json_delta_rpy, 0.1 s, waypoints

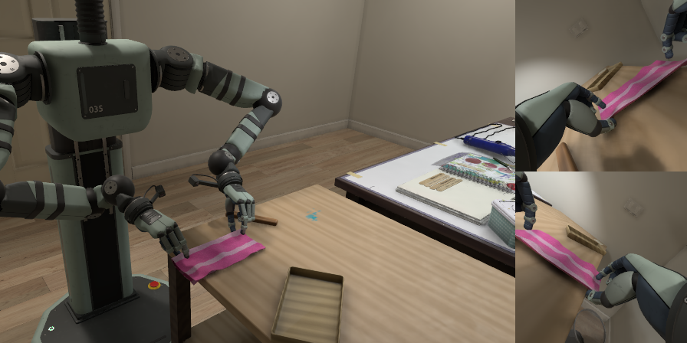R 472 -5 20, 42 30 -86, 90 -1 44, 14, tips 13 21 104, 13 58 105, 5 36 62, -8 34 55. L 467 154 19, 42 -29 -86, -90 -1 -44, 14, tips 13 -21 104, 12 -58 105, 6 -36 62, -8 -34 55. Camera 1144 -388 544, -69 61 -39, 64 76 5

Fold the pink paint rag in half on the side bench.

{"right": {"position": {"x": -14.8, "y": -4.6, "z": 1.2}, "rotation": {"roll": 0.0, "pitch": 0.2, "yaw": 0.1}, "thumb": {"thumb_x": -0.1, "thumb_y": -0.1, "thumb_z": 0.0}, "index": {"index_x": -0.1, "index_y": -0.3, "index_z": 0.0}, "middle": {"middle_x": -0.1, "middle_y": 0.3, "middle_z": -0.4}, "ring": {"ring_x": 0.0, "ring_y": -0.4, "ring_z": -0.7}}, "left": {"position": {"x": -15.7, "y": 2.8, "z": 0.3}, "rotation": {"roll": 0.2, "pitch": 0.2, "yaw": 0.0}, "grip": 0.23, "thumb": {"thumb_x": -0.8, "thumb_y": 5.3, "thumb_z": 0.4}, "index": {"index_x": -0.2, "index_y": 0.1, "index_z": 0.0}, "middle": {"middle_x": -0.1, "middle_y": -0.2, "middle_z": -0.5}, "ring": {"ring_x": 0.0, "ring_y": 0.1, "ring_z": 0.0}}}
